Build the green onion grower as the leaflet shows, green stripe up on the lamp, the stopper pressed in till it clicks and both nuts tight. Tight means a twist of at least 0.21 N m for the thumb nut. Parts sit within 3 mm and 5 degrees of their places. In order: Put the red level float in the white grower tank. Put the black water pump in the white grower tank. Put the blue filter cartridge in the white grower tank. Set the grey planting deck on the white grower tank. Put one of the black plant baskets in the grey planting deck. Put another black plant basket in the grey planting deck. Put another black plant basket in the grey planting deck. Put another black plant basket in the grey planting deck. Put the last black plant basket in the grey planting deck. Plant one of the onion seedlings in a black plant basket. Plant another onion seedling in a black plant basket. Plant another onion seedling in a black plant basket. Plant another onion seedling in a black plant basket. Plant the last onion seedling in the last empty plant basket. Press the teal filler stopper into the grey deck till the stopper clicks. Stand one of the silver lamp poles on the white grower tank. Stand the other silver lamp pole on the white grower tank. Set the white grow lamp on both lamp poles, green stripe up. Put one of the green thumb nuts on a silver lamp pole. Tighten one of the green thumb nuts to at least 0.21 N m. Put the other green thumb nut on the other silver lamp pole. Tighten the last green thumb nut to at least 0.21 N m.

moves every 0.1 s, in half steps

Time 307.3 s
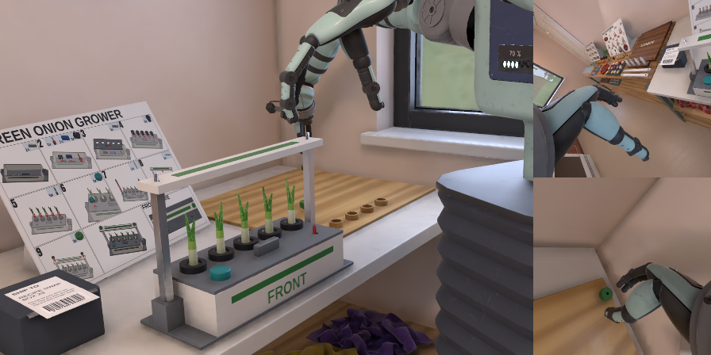C514 R520583667501600499523500597039t513514604i520565605m505566605e550490597 L514518405500600500593500537080t513510603i518411604m503410605e576502357

R512526552503480501500
R507522525503488501500
R504512509
hold
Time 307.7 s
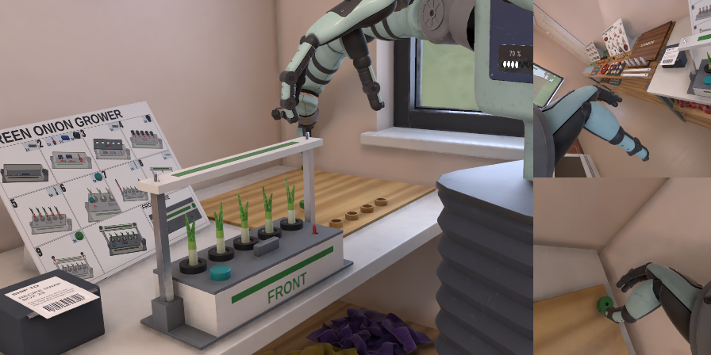C514 R521587672501600500516500599039t513514604i520565605m505566605e551500597 L514518405500600500593500537080t513510603i518411604m503410605e576502357

hold
hold
hold
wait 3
R503496497
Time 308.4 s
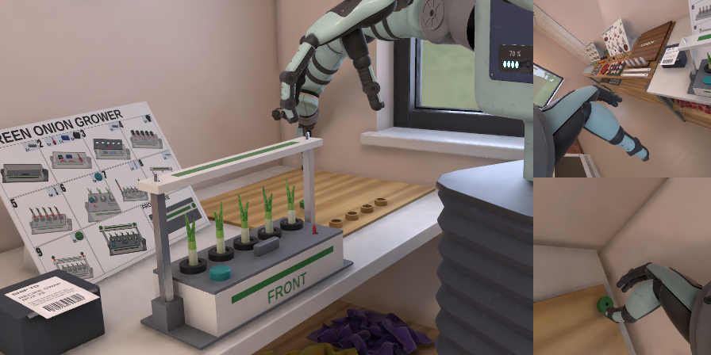C514 R521587672501600501516499599039t513514604i520565605m505566605e551500597 L514518405500600500593500537080t513510603i518411604m503410605e576502357

hold
hold
R505518496
R504538494
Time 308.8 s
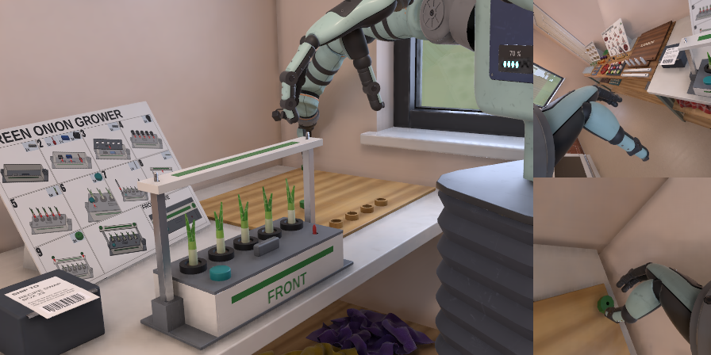C514 R522589671501600500516500599039t513514604i520565605m505566605e551502597 L514518405500600500593500537080t513510603i518411604m503410605e576502357

R503538497
R503528497
R503514497
hold
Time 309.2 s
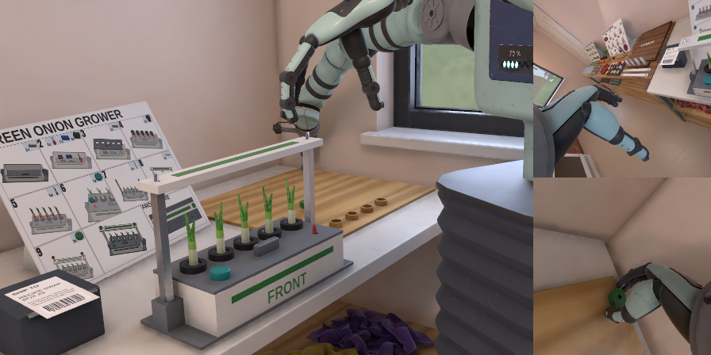C514 R522597671501600500516500599039t513514604i520565605m505566605e550509596 L513518405500600500593500537080t513510603i518411604m503410605e576502357

hold
Rt500503500i500497500m500497500
R502496499t500505500i500495500m500495500
Rm500495500
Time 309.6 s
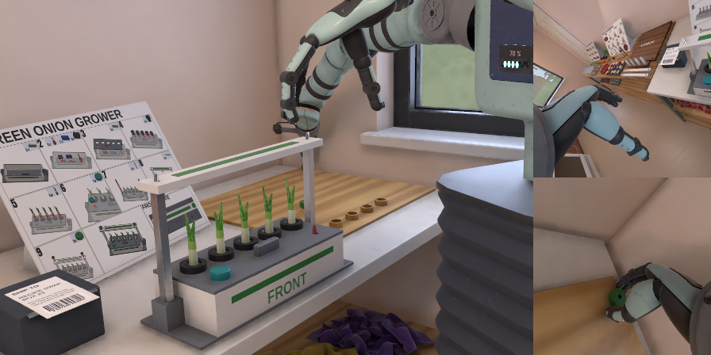C514 R522596671501600501516499599035t513516604i520562605m505563605e550509596 L514519405500600500593500537080t513510603i518411604m503410605e576502357

R504496498498500501500t500504500i500495500m500495500
R504496498t500504500i500495500m500495500
Ri500495500m500495500
Rt500504500i500495500m500495500
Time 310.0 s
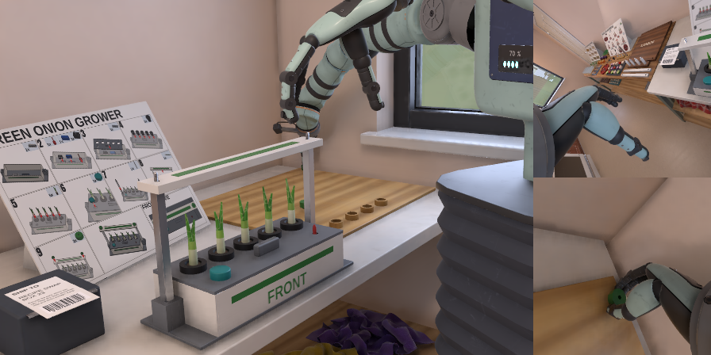C514 R522597671500600500516500599026t513519604i520557605m505558605e551509596 L514518405500600500593500537080t513510603i518411604m503410605e576502357

Rt500501500i500499500m500499500
Rt500507499i500498499m500498499
Rt501512497i499496498m500496498
R501492497t501513497m500495498
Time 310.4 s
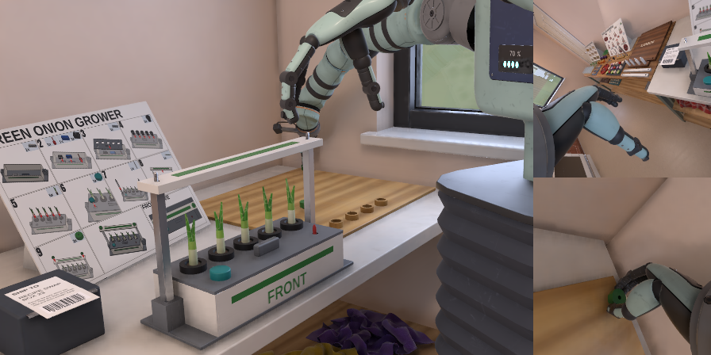C514 R522596671500600500516500599023t513521604i520556605m505557605e551509596 L514519405500600500593500537080t513510603i518411604m503410605e576502357

R501472497t501513497i499493499m500493498
R497448493500498500500
R486426478499496498500
R474412461497494499500
